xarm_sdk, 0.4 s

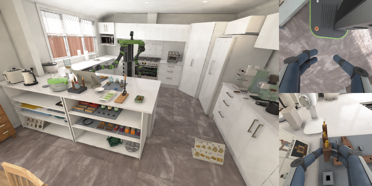R 133 -962 1035, -64 -50 -58, -61 79 0, 13, tips 0 -12 144, 12 19 146, -12 18 146. L 36 218 762, 0 0 -100, -100 0 0, 40, tips 0 29 145, 12 -28 146, -12 -28 146. Base. Camera 2284 -1410 1675, -72 54 -44, 58 82 4
right.set_servo_cartesian([133.0, -961.7, 1035.0, -179.6, -54.8, -142.5])
right.set_gripper_position(90)
right.move_thumb(0.0, -12.1, 144.1)
right.move_index(11.5, 18.6, 146.4)
right.move_middle(-11.5, 18.3, 146.4)
left.set_servo_cartesian([36.1, 218.0, 761.7, 179.9, 0.2, -89.9])
left.set_gripper_position(267)
left.move_thumb(0.0, 28.8, 145.0)
left.move_index(11.5, -27.9, 146.4)
left.move_middle(-11.5, -27.9, 146.4)
base.move(0.0, 0.0, 0.0)

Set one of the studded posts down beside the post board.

right.set_servo_cartesian([137.1, -959.7, 1041.4, -180.2, -55.0, -141.1])
right.set_gripper_position(1)
right.move_thumb(0.0, 14.3, 128.4)
right.move_index(11.5, -6.4, 135.5)
right.move_middle(-11.5, -6.7, 135.6)
left.set_servo_cartesian([36.1, 217.9, 761.9, 180.0, 0.2, -89.9])
left.set_gripper_position(269)
left.move_thumb(0.0, 29.1, 145.1)
left.move_index(11.5, -27.3, 146.5)
left.move_middle(-11.5, -27.3, 146.5)
base.move(0.0, -0.1, 0.0)
